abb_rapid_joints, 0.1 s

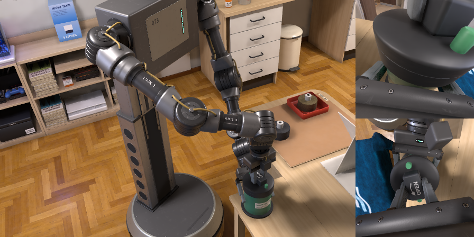R joints 63 1 -76 47 -80 -28 150, 569 -73 894, 0 0 -100, 35 94 0, 32. L joints 24 -2 -63 42 10 7 -152, 571 -75 790, 70 -61 -37, -65 -76 0, 103. Torso joints 904. Base. Camera 1031 -922 1951, -55 56 -62, 76 64 -10
T_ROB_R: MoveAbsJ [62.8,1.5,-75.9,47.0,-79.6,-28.4,150.1], vmax, fine, tool0;
T_ROB_R: g_MoveTo 32.3;
T_ROB_L: MoveAbsJ [24.3,-2.2,-63.1,41.8,9.9,6.8,-151.8], vmax, fine, tool0;
T_ROB_L: g_MoveTo 102.6;
Set_torso [904.4];
Set_base [0.0,0.0,0.0];

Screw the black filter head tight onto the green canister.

T_ROB_R: MoveAbsJ [62.7,1.4,-75.6,46.8,-79.6,-28.6,151.4], vmax, fine, tool0;
T_ROB_R: g_MoveTo 54.3;
T_ROB_L: MoveAbsJ [23.7,-2.5,-62.6,42.4,11.2,5.7,-152.0], vmax, fine, tool0;
T_ROB_L: g_MoveTo 110.0;
